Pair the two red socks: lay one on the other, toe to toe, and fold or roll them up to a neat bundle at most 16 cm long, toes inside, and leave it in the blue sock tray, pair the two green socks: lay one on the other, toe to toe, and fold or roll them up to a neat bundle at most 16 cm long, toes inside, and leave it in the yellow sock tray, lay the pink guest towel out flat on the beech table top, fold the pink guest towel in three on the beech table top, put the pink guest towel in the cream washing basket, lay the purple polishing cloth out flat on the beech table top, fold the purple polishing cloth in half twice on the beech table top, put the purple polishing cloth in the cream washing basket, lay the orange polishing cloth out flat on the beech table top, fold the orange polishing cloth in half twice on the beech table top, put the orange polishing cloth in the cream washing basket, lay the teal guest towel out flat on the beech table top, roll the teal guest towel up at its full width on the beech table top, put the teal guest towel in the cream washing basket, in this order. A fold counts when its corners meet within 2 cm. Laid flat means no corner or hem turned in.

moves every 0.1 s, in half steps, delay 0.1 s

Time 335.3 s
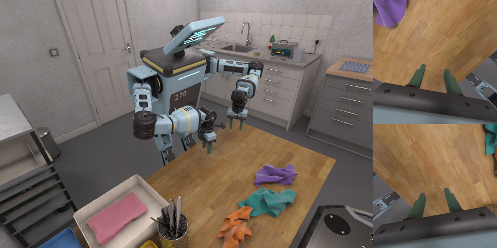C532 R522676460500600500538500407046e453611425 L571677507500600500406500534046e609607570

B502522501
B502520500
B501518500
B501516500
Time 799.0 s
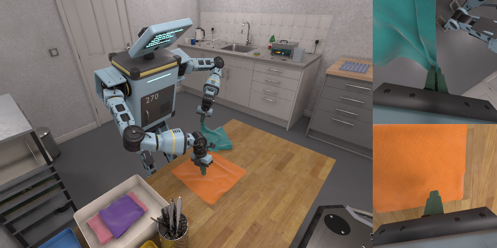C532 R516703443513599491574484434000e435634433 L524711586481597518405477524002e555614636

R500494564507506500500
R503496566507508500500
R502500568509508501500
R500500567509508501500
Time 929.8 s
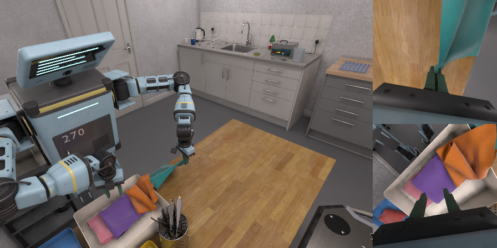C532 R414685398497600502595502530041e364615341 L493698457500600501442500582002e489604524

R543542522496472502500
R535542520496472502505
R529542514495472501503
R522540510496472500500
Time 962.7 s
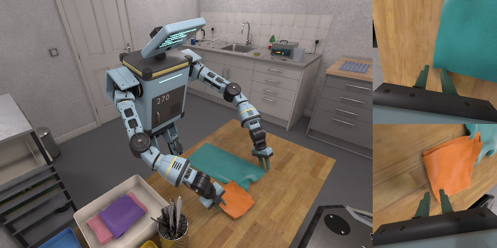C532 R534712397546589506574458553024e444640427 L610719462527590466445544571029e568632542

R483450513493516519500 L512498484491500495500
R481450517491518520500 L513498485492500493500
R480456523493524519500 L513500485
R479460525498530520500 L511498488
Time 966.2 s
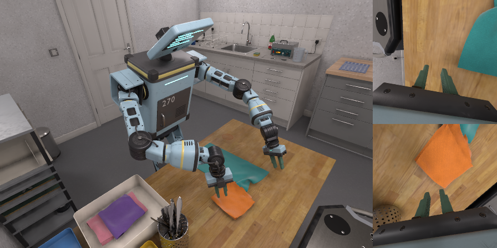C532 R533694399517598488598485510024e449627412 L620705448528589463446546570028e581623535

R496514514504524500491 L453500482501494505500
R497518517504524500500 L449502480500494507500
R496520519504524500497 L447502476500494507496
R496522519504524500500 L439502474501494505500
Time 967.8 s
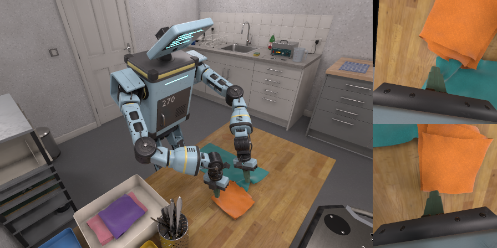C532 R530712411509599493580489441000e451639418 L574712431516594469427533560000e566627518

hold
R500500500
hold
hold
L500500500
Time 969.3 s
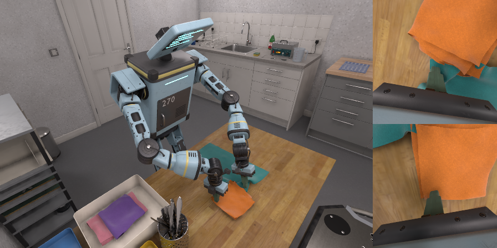C532 R530721412508599493576489435000e452643421 L572721431516594470426532560000e560633516

R485500505501512498500e483498490 L493504489502508497500
R482498508501514498500 L491504488502510497500
R481498510501514498500 L489502487502512497500
R481500510501514498500 L490502485502512497500
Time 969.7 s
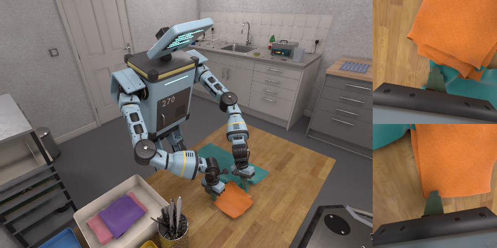C532 R526721413509599493569489429000e449644420 L571721429516594470431533565000e557634514

R482502511503516499500 L490502485502512497500
R482502511502516501500 L492502486502512497500
R484500512502516501500 L490502485502512497500
R486498508501514498500 L490502485501510498500
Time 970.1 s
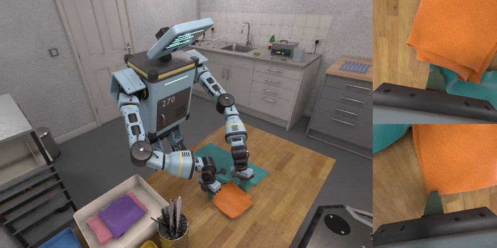C532 R523721416508599493562489422000e445645419 L569721426516594470437533571000e552635511

R493498505 L494502490501506498500
R496500502500502500500 L498502496
hold
hold
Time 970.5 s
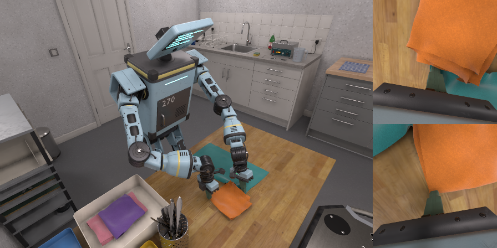C532 R521721417508599493556489418000e442645419 L568721424516594470441534574000e548636509

hold
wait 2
R501490498 L502492501
R501480498 L502482501500500500514
R504472498500498500500 L504472505503498502507
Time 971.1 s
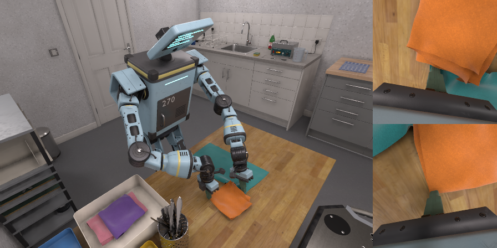C532 R521720417508599493556489418000e442645418 L568721424516594470441533574000e549635509

R504468500501496498500 L502466508507496504507
R512462500 L503460515509496505500
R517458498501496498500 L505454524509496505503e545460514
R529456498 L509452536509496505500
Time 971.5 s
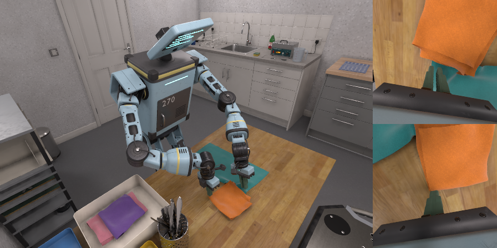C532 R522713416509599493558489419000e442642417 L569714426514595474439529574008e555630511

R538456499499496497500 L513454545509496505504
R544464500498496499500 L512462551509496505500
R547468499498496499500 L514466552509496505503
R547476499501496498500 L512470551509496505500
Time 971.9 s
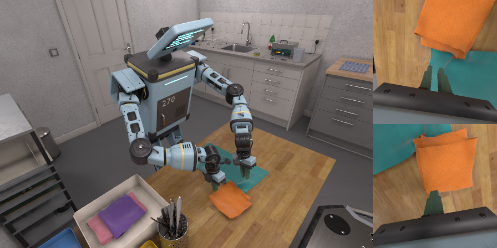C532 R529704416511599493560488421000e448639417 L571704435512597480436523573015e567622517

R547482499501496498500 L513476549509496505504
R541488501499496497500 L509484544510496506500e527480525
R532490500499496497500 L508490537509496505500
R517494498 L504494521505498503500
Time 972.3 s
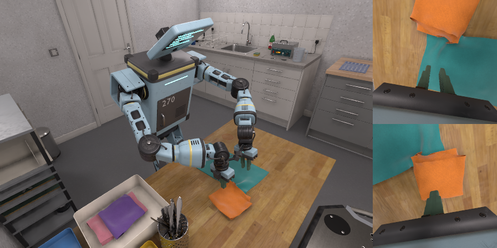C532 R539700416512599494562488423000e456637419 L574699445509599486433516573022e575617524

hold
hold
hold
R500502500
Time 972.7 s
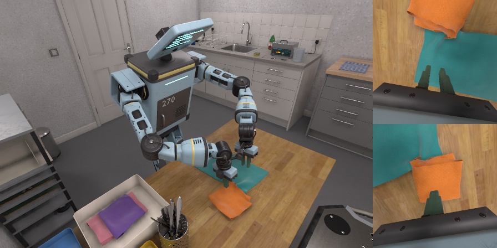C532 R542699416513599494563487423000e458636420 L574698448508599489432514572022e577616526

hold
hold
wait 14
R515506490496496495500
R533512482491492492500
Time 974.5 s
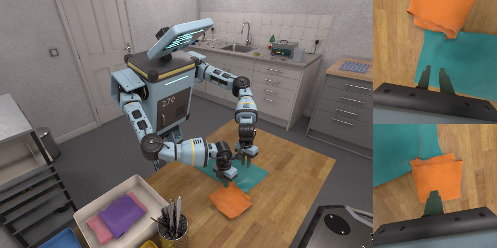C532 R542699416513599494563487424000e458636420 L574698448508599489432514572022e577616526

R545518478488492489500e528496516
R551520476488492489500
R554526471488490489500
R552536470488490489500
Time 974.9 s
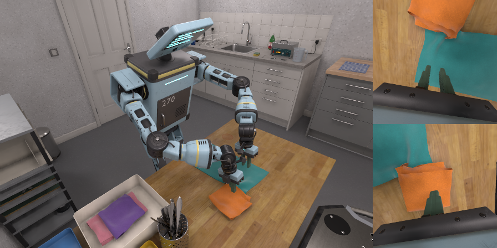C532 R550703411520597488566477428000e463636423 L574698448508599489432514572022e576616526

R547540474488492489500
R541542477488492489500
R530542485489492487500
R519538490488492489500
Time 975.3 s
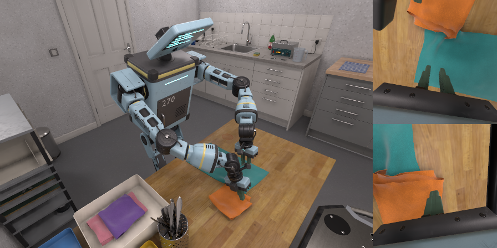C532 R561712406530593481568465436000e472638431 L574698448508599489432514572022e576616526

R512532495492494493500
R505526499
R502520501
R499514502
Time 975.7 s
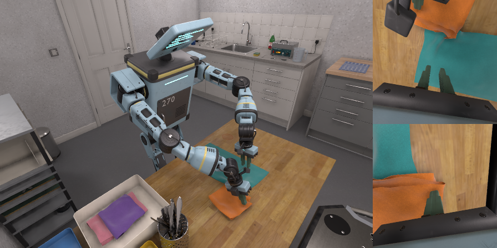C532 R563719405535591478569460440000e475641436 L574698448508599489432514572022e576616526

R499506506
R501502510
R503500515
R503500518
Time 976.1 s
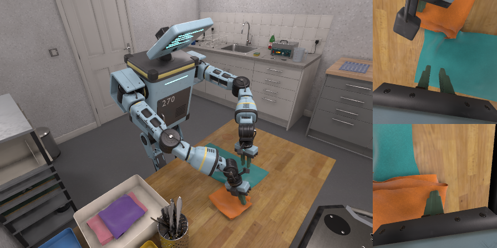C532 R563720406535591478569459440000e475642437 L574698448508599489432514572022e576616526

R502500520
R503500518
R503492511
R499482506502500501500
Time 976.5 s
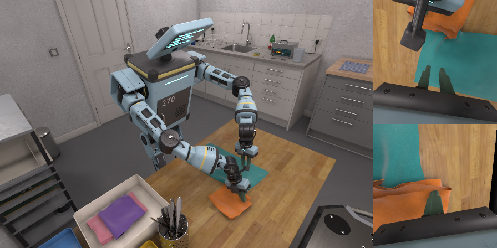C532 R564720410535591478569460440000e475643437 L574698448508599489432514572022e576616526

R489468507509506505500
R479458516516510512500
R464458526521514516500
R453464533521516519500e476484465
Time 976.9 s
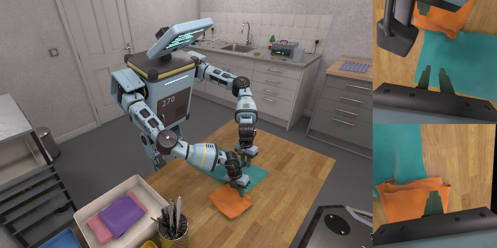C532 R561712413529594484568468434000e472641433 L574698448508599489432514572022e576616526

R464480526514510512500
hold
R499498502502500501500
hold
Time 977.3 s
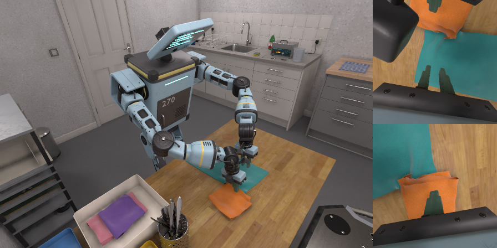C532 R555709417521597490565478428000e469639428 L574698448508599489432514572022e577616526

hold
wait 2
R500502500
hold
hold
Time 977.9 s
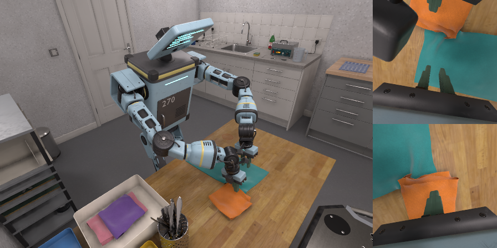C532 R555709417521597490566479428000e469639428 L574698448508599489432514572022e577616526

hold
R484514507505504507500
R470526515511508518500
R471536518511508520500
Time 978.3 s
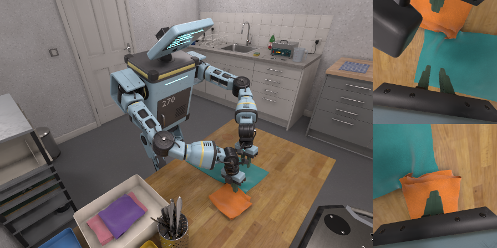C532 R553711418517598492565483426000e469639429 L574698448508599489432514572022e577616526

R481536517509504517500
R487536511504502509500
R493530505
R495522501
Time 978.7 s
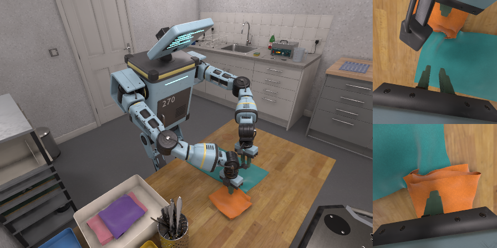C532 R549718421507600497564493423000e473641433 L574698448508599489432514572022e577616526

R497516501
R503508502
R506504506
R507500508
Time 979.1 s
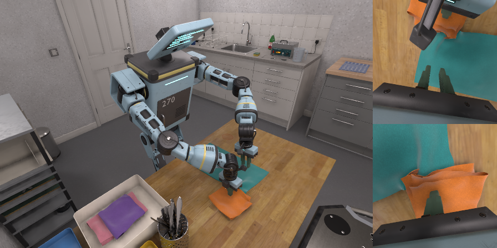C532 R549721421507600497564493423000e473643435 L574698448508599489432514572022e577616526

R507500511
R507500511
R507500511
R505500507
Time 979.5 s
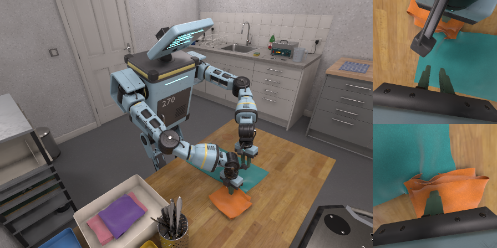C532 R550721423507600497564493423000e474643436 L574698448508599489432514572022e577616526

R503500506
hold
hold
hold
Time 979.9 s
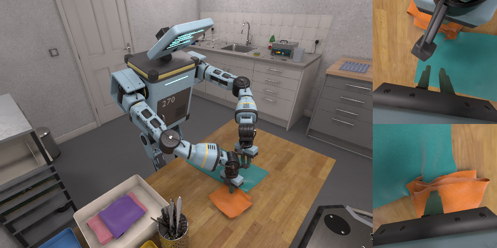C532 R551721424507600497564493423000e475643437 L574698448508599489432514572022e577616526

R500490500
R499480497
R496478491
R490486485
R487500483
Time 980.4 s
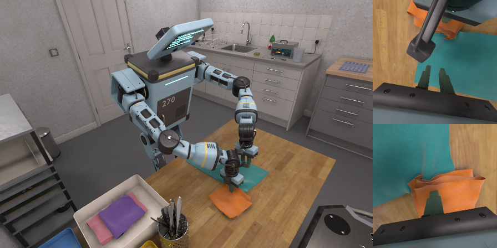C532 R551718424507600496564493423000e474642435 L574698448508599489432514572022e577616526

R487510483
R493518489
R498518496
R499514502
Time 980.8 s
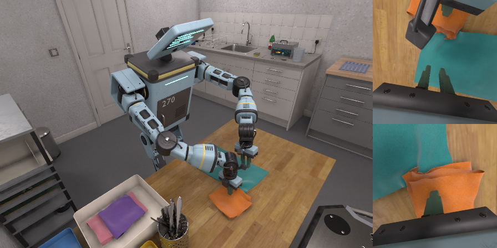C532 R548719421507600497564493423000e472643433 L574698448508599489432514572022e577616526

R500510500
R500506500
R502502504
R502502508
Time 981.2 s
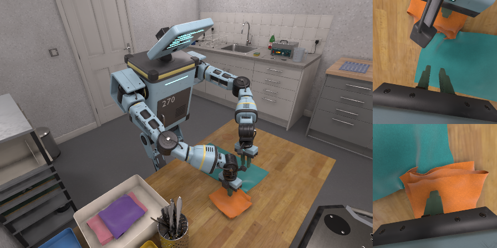C532 R548721421507600497564493423000e473643434 L574698448508599489432514572022e577616526

R506502513
R506504513
R506504513
R506504510
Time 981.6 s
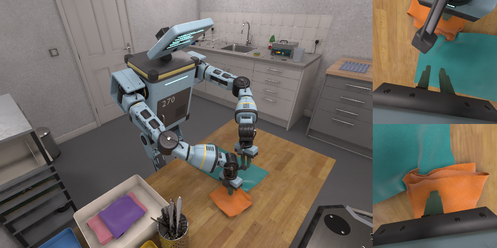C532 R549722422507600496564493423000e473643435 L574698448508599489432514572022e577616526

R505504507
hold
hold
hold
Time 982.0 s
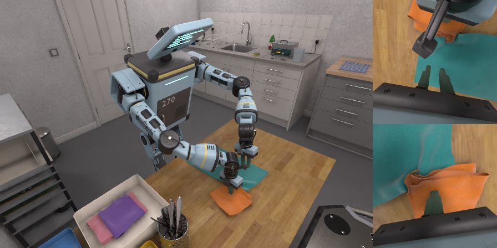C532 R550722424507600496564493423000e474643436 L574698448508599489432514572022e577616526

R500504500
R498504496502502501500
R495504493502504501500
R492504491500504500500
R491504488500504500500
R489502487500506500500
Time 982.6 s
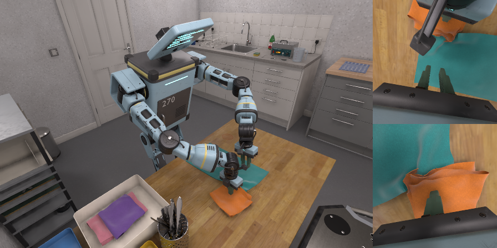C532 R550722423507600497562493422000e474643436 L574698448508599489432514572022e577616526

R490502485500506500500
R490502485500504500500
R491502488500504500500
R493502492
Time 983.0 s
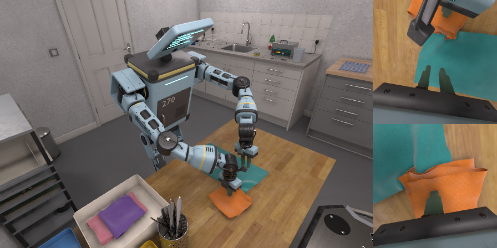C532 R548721420507600497559493420000e472644434 L574698448508599489432514572022e577616526

R496492495500502500500e495490493
R497482498500500500514
R498470499500498500508
R496470502500496500506
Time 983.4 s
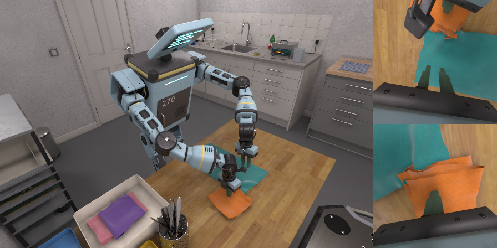C532 R547720419507600496558493419000e471642432 L574698448508599489432514572022e577616526

R495460504500496500500
R490454506500496500506
R484454507500496500500
R477458508500496500505
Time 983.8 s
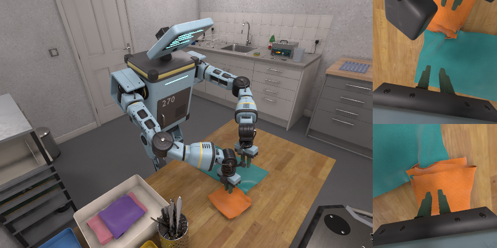C532 R546711420507600496561493421017e467640428 L574698448508599489432514572022e577616526

R474466508502494501500
R477474508
R487486506500498500500
hold
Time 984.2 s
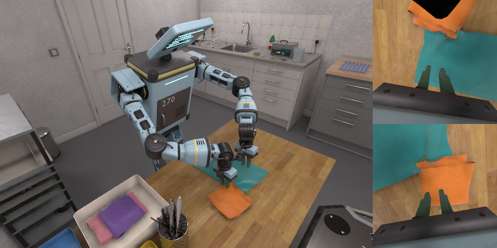C532 R541704421507600497563493423022e461638423 L574698448508599489432514572022e577616526

hold
hold
R510504503500498500496 L501500503
R520504509501498498493 L502500508502500501504
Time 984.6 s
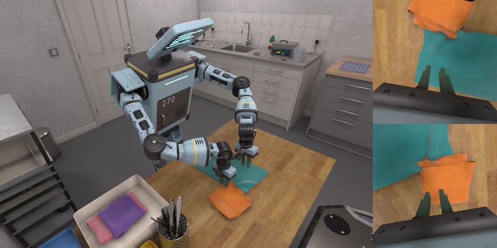C532 R540703422507600497563493423022e460638422 L574698448508599489432514572022e577616526

R528504516501498498500 L502500513
R531504518501498498496 L502500513
R534506522501496498500 L501500514502498501500
R534508522 L503500515
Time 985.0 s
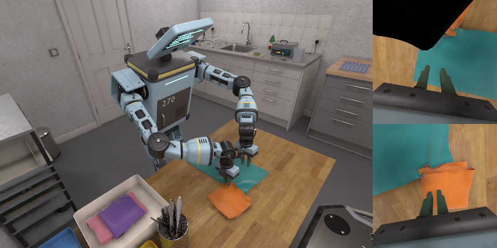C532 R544704424508600497564493424011e465638425 L574698450508599490432513572026e578616527

R535510523501498498500 L502500517502500501500
R535512523501498498496 L499500518502500501500
R530518520501498498500 L499500518
R523522516502498497495 L501500519
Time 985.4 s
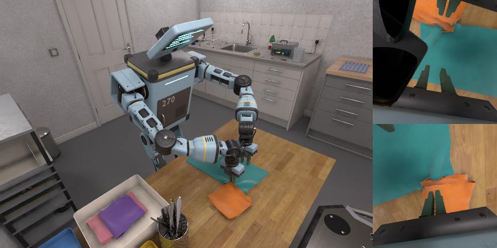C532 R553706429509600499566493425004e472639431 L574698454507599491432511572026e580615530

R515524511502498497500 L501500519502500501500
R509522505 L498502520502500501504
R503524502500498500500 L497502521502498501500
R502526501 L497500521
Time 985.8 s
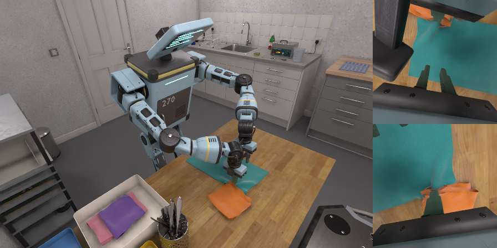C532 R556711432511599500567493426000e476640436 L574698458507599492431511572028e582615533

R502526501 L498500524502500501500
R500520500 L498500524
R499512502 L496502523502500501500
R497506505 L497500521
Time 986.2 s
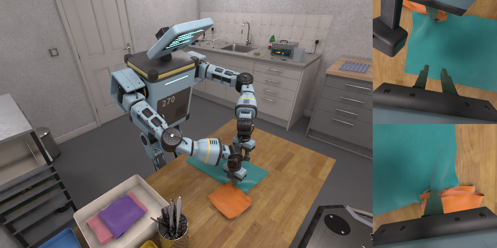C532 R557716432510599500567493426000e477642438 L574698463506600493431510572030e584614537

R493502508 L495500520502498501500e507492511
R492502507 L495500520503498502500
R492502507 L495500520
R492502507e492498491 L495500520
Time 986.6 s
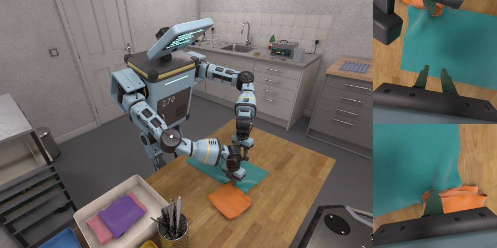C532 R556717433511599500567493426000e476643438 L573698467506600494430509571030e586613540

R494502506 L495500520502500501500
R495498504 L494500518502500501505
R496492502 L494500515
R498480499 L493500512502500501500
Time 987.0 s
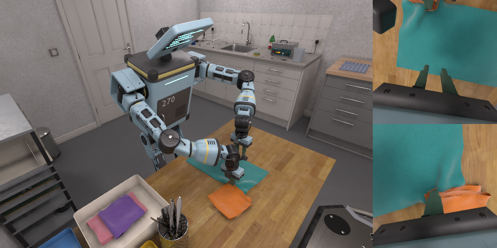C532 R554717434511599500567493426000e474643436 L572698471505600495430507571030e587613542

R496468495 L495500513502498501497
R491462492 L495500513502498501500
R479466484 L496500511
R473474480 L495500509502500501500
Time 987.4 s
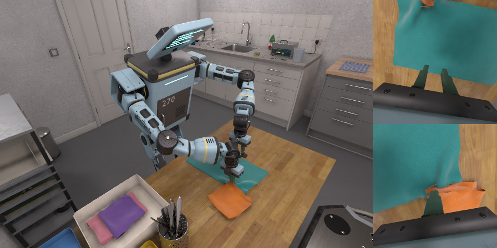C532 R553711434511599500567493426000e472641433 L571698474504600496430506571032e588612544

R479486484
hold
L500500500500500500504
R501502503500500500500
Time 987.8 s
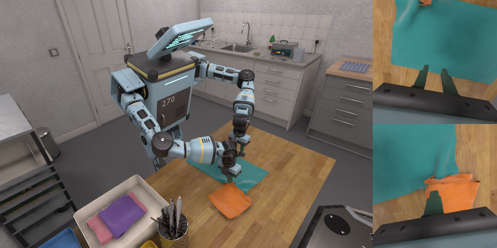C532 R549707431511599500567493426000e468640428 L570698475504600497430505571032e588612545

L498500499500500500497
R498500499
L500500500
R500500500
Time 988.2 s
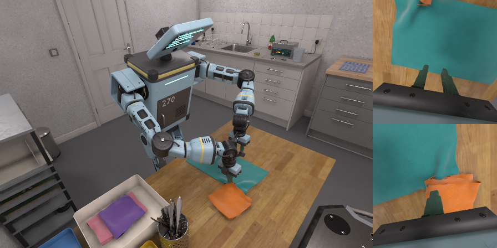C532 R549708431511599500567493426000e468640428 L570698475504600497430505571033e588612545

hold
hold
R497518498
R494536499
R496544500
